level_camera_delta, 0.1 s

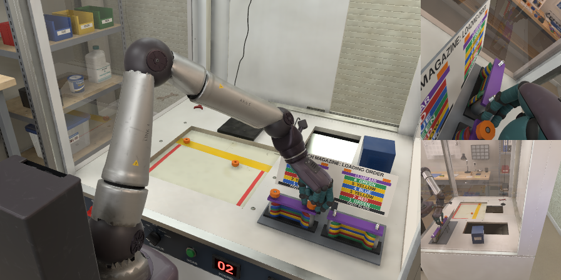R 271 606 751, 0 100 0, 83 0 -56, 22, tips 15 27 125, 24 65 125, 6 65 125, -10 40 65, -22 39 59. Base. Camera 693, 0 49 87, 100 -1 0

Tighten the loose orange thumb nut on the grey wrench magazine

R501500500500518500481t504534485i497484494m499486493r500500497l501500497 B500500500
